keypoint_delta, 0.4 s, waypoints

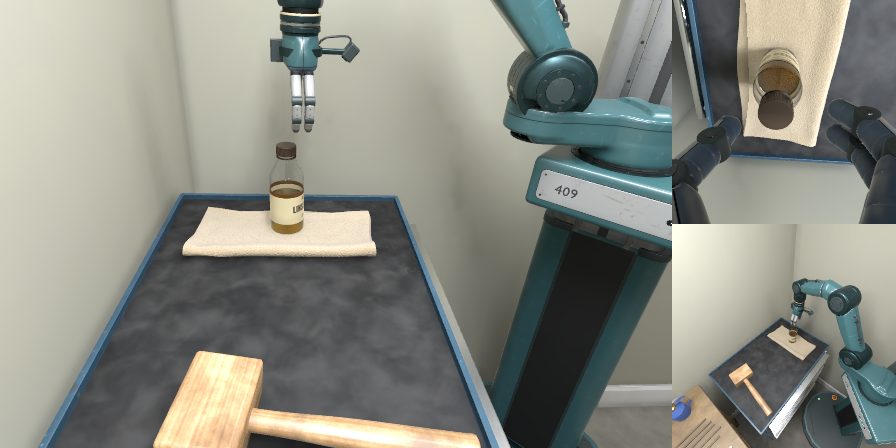R -51 207 707, -1 100 0, 19 0 -98, 56, tips 0 -36 122, 10 34 123, -10 35 123. Camera 1316, 2 50 87, 100 -4 0

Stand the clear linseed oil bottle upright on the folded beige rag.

R543472494501500505502500496t500500500i500500500m500500500
